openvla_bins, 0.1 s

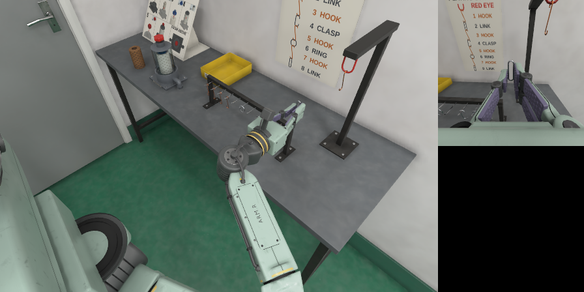R 204 -93 701, 71 -55 44, 70 51 -50, 11. Base. Camera 738, -5 -66 -75

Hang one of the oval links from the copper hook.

138 128 116 128 128 128 18 128 128 128
